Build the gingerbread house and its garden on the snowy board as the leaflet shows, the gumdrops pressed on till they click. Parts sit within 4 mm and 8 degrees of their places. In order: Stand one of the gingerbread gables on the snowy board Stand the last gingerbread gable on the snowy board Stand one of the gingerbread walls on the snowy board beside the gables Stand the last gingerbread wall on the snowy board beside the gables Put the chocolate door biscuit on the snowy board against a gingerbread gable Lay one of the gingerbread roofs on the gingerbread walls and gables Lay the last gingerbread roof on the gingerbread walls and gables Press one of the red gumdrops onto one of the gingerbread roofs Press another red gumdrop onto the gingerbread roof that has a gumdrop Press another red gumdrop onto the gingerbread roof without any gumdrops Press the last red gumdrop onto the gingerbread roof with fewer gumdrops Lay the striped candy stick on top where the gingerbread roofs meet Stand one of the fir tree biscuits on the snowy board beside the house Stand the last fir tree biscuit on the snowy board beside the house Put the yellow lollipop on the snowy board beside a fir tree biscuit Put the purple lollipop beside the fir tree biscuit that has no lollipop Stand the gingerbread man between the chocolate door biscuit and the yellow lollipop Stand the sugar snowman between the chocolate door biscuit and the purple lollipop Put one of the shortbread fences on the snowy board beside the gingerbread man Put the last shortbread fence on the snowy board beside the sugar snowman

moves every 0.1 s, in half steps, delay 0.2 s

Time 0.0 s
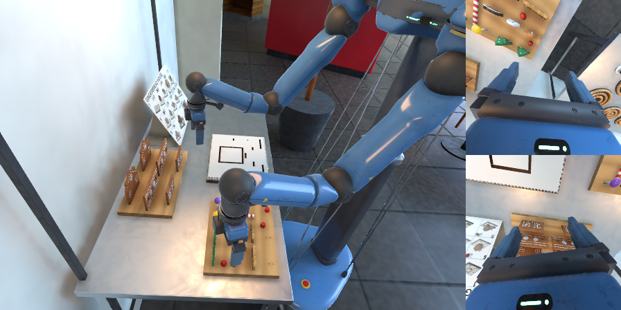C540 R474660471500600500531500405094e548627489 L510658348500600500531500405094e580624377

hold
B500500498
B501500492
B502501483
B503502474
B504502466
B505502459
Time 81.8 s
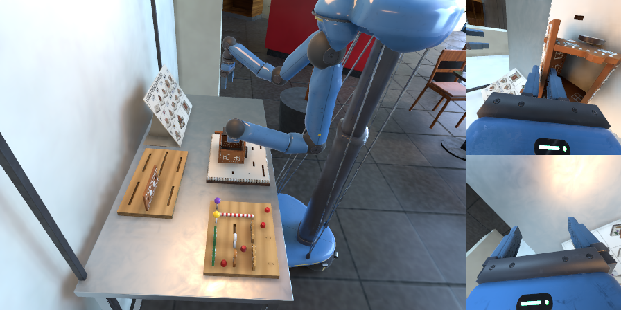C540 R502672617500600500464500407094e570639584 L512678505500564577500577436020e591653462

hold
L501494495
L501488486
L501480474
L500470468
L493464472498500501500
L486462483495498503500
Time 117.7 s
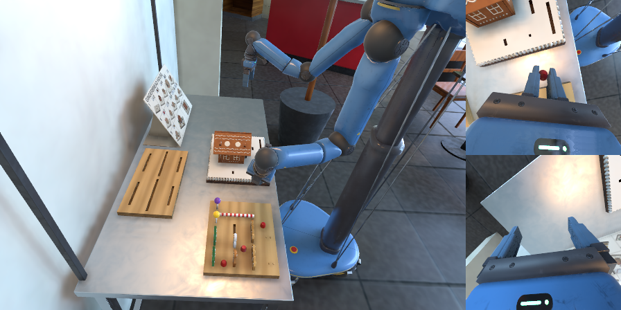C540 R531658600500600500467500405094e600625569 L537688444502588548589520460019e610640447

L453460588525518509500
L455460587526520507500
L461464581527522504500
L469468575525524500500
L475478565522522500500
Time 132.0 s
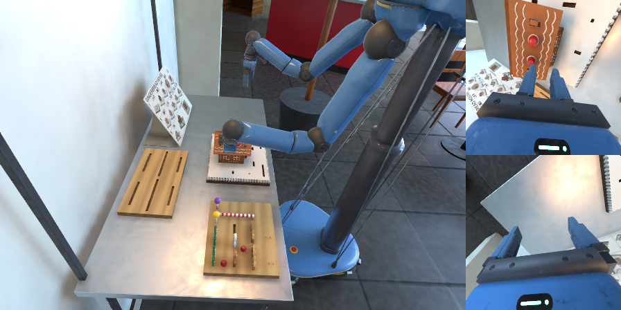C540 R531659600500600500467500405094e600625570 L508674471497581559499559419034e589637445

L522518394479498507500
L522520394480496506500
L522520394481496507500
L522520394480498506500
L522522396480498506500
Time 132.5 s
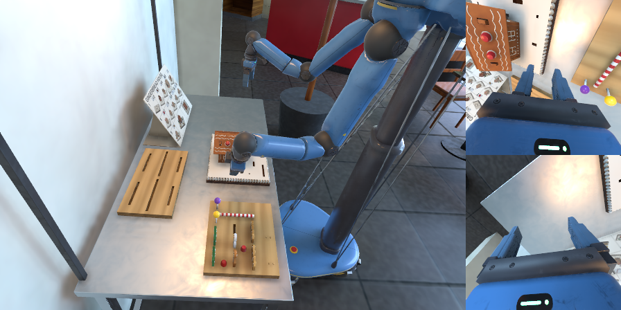C540 R531658600500600500467500405094e600625570 L513678441490589543498544410038e594638442

L524522395480498506500
L524524395479498504500
L523524393480496506500
L524524395480496506500
L522524394478498505500
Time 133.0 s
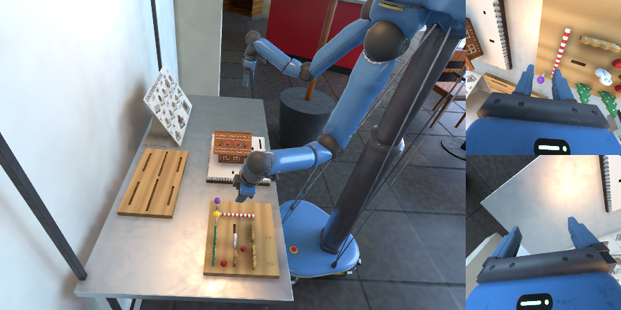C540 R531658600500600500467500405094e600625570 L520684412483595527498527404038e597639438

L521526397476498506500
L519530402477498508500
L512532419479498507500
L504534444485498506500
L499534467490498503500
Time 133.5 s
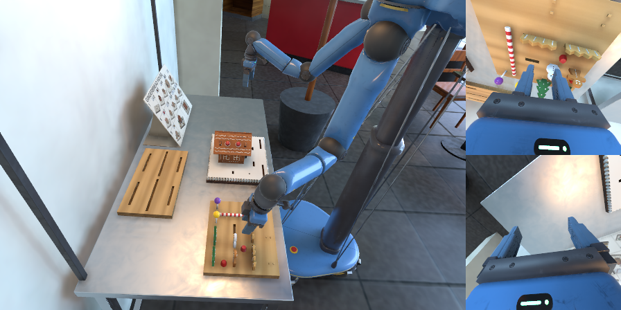C540 R531658600500600500467500405094e600625570 L525691384477597508499508400038e597638434

L497526486
L496516497
hold
hold
L500500500
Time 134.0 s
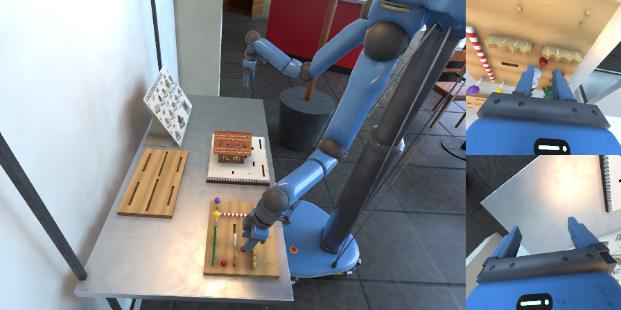C540 R531658600500600500467500405094e600625569 L525699375474597501500501400038e596638432

hold
hold
hold
L498508501498500501500
L496518502
L495530503
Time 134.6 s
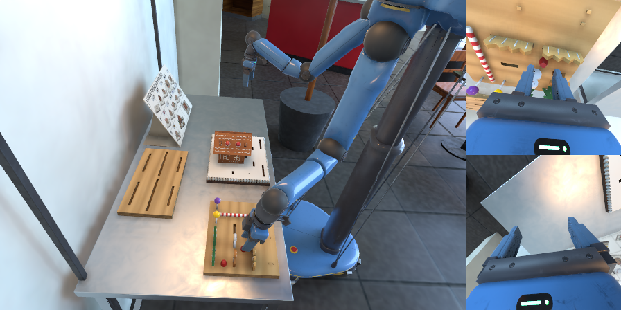C540 R531658600500600500467500405094e600625569 L525699375474597500500500400038e596638432

L491536500
L491530500
L494520501
hold
hold
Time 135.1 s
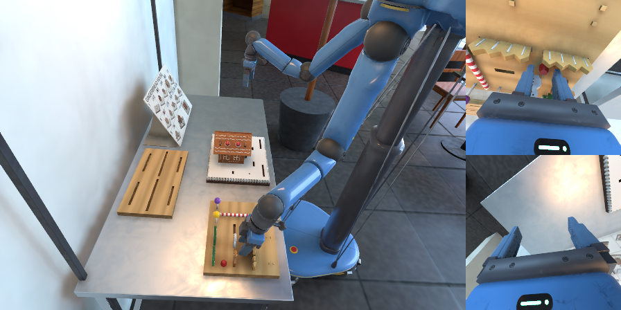C540 R531658600500600500467500405094e600625570 L523707376474597500500500400038e595637431

L500500500500500500462
hold
hold
hold
hold
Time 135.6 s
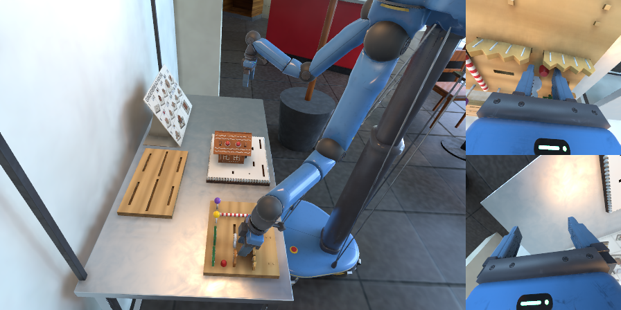C540 R531658600500600500467500405094e600625569 L523708376474597500500500400030e594637431

hold
L503498501
L503490501
L500480500
L502470504499500498500
L506460512500502496500
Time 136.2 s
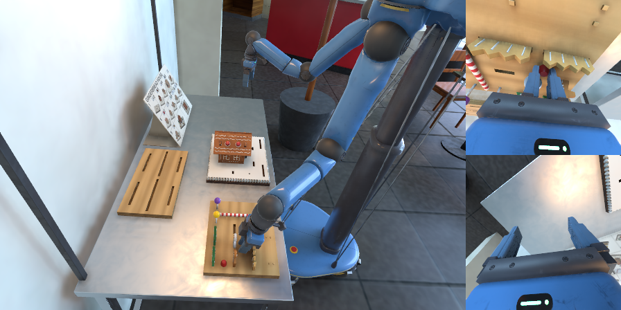C540 R531658600500600500467500405094e600625569 L523707376474597500500500400019e595637431

L514450531502502490500
L520446551501504484500
L526448572498502479500
L527452583497500477500
L524456589495500478500
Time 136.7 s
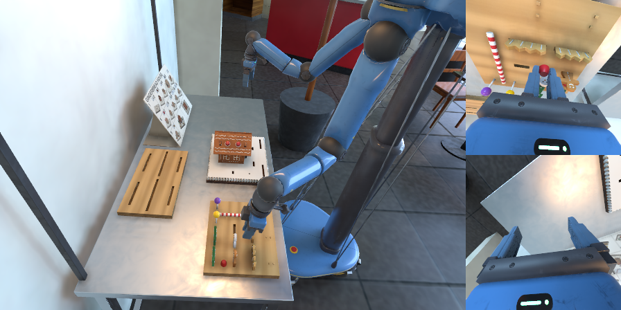C540 R531658600500600500467500405094e600625569 L526694384483599499498499400019e597638435

L518460592494498480500
L510464592494496488500
L502468594492496493500
L493472596492496497500
L487474597492496502500
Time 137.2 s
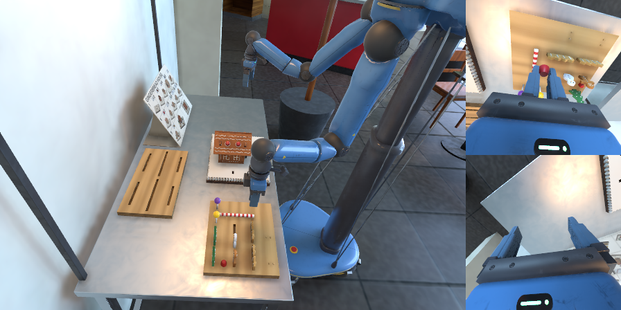C540 R531658600500600500467500405094e600625570 L531683409499600492500492400019e604640444

L485478596491498505500
L481480598491500509500
L479482599492500511500
L479484599493502513500
L478486597493504513500
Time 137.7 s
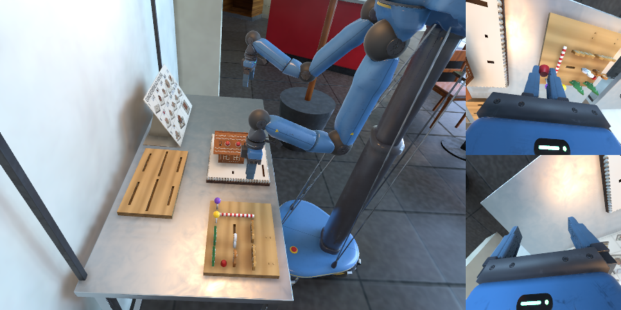C540 R531658600500600500467500405094e600625569 L528676436495598483503483402019e608640447

L477486598491506514500
L474486597487510514500
L472486598484512513500
L470484594479514511500
L467482592476514510500
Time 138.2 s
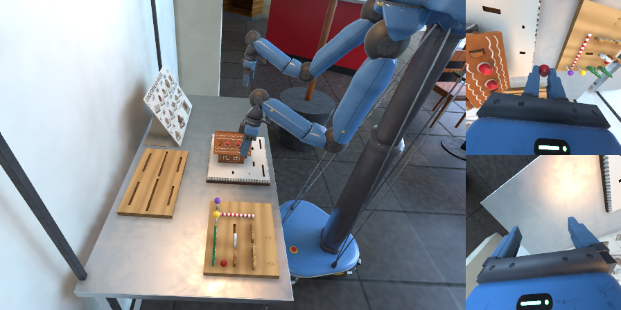C540 R531658600500600500467500405094e600625569 L522672463481594473500472404019e604640450

L467482592474514511500
L466482590473512509500
L466484590476510506500
L467488592478506505500
L469496593479502504500
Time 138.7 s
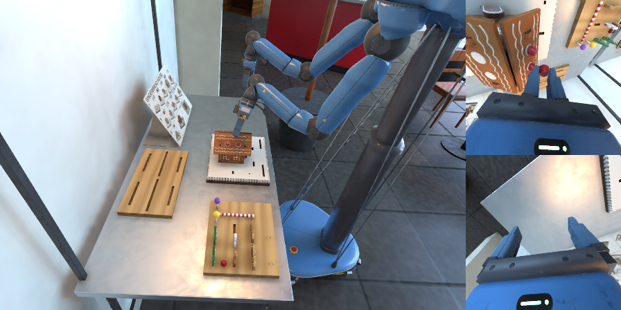C540 R531658600500600500467500405094e600625569 L513667489469583454492449414019e592637463

L471506592485498501500
L477516582491494500500
L483524567495490498500
L490530541496488497500
L499532519499488498500
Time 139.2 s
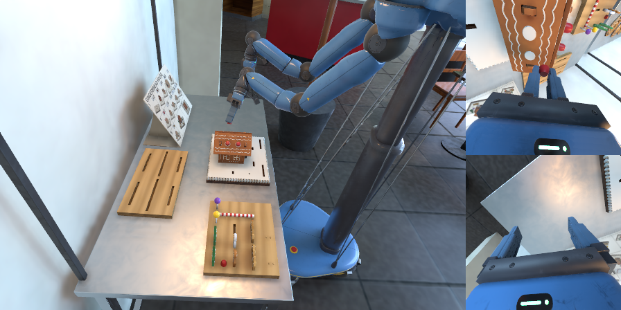C540 R531659600500600500467500405094e600625569 L505669513468573440495436424019e578625486

L502532499502492499500
L502528486
L501520484
L502512487
L501506493
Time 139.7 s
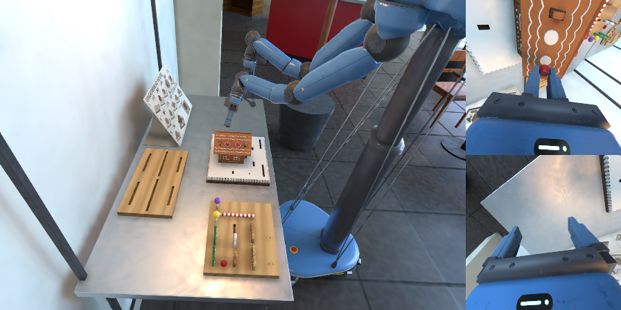C540 R531658600500600500467500405094e600625569 L505677515474573437500435424019e571617494

hold
L500500500
hold
hold
L503502496
L503504494501498497500
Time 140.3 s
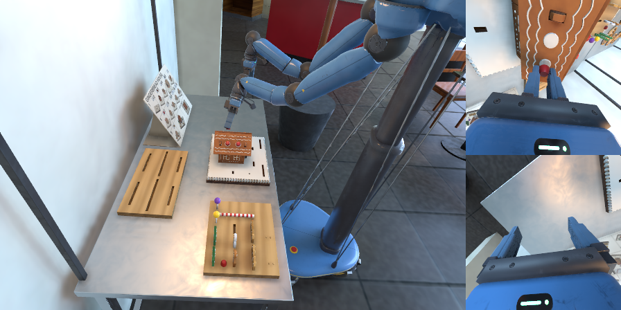C540 R531659600500600500467500405094e600625570 L505678514474573437500435424019e572618492

L503506492
L501508493
L501508493
L501506493
L500504496
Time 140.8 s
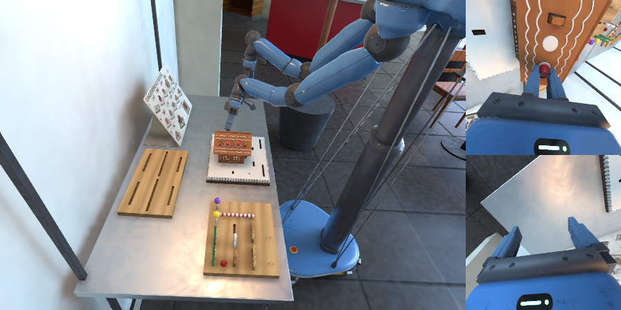C540 R531658600500600500467500405094e600625569 L505680513475574437500435424019e572618492

hold
L499502498
L500500500
hold
L500500500
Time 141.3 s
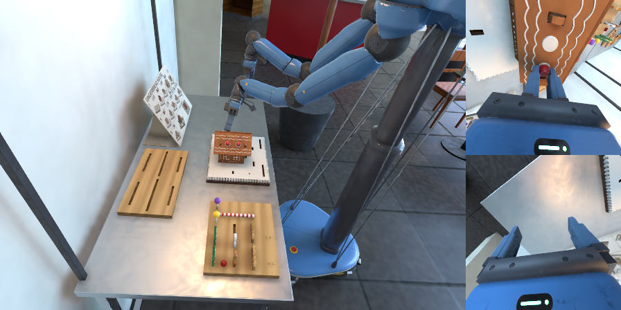C540 R531658600500600500467500405094e600625570 L505680512475574437500435424019e572619491

hold
hold
L500500500500500500515
L500500500500500500511
hold
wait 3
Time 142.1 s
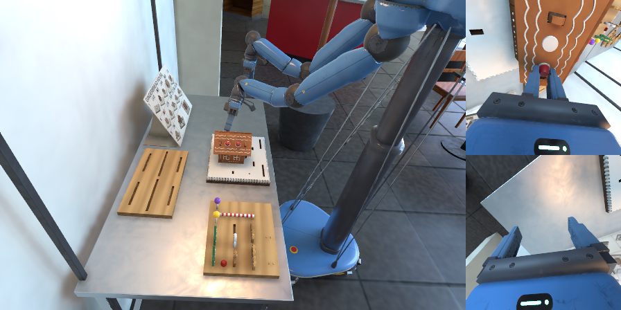C540 R531658600500600500467500405094e600625569 L505680512475574437500435424024e572619491

L502496504
L505488509
L507478517
L508470523503498501500
L506468520506494503500
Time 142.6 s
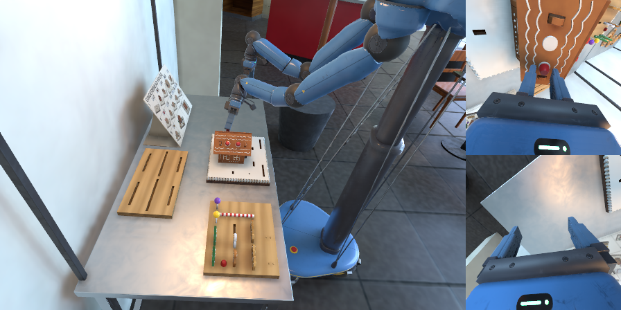C540 R531658600500600500467500405094e600625570 L505679514475574437500435424030e572618492

L499470507512490505500
L493476490519486506508
L487478475525482509500
L484478461528480510500
L483478450528480510500
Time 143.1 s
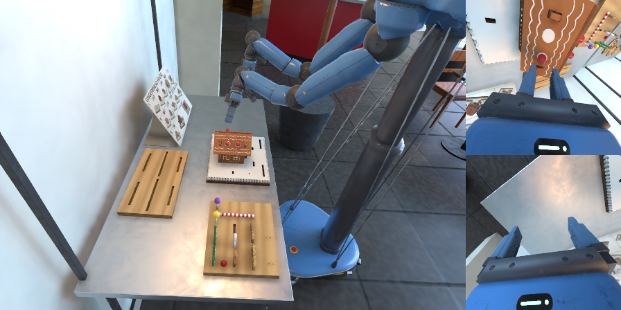C540 R531659600500600500467500405094e600625570 L505671515477580445510445417032e573620490

L483478437528480510500
L486476422525482509500
L489480409522488507500
L494490402515494503500
L497498395508500498500
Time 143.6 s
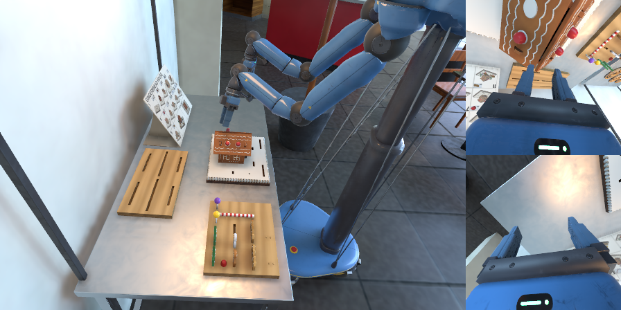C540 R531658600500600500467500405094e600625570 L500664498477590463529471409038e576628475

L499506394503504494500
L500512396499508489500
L503518397498510488500
L506520398501512484500
L506522400502512483500
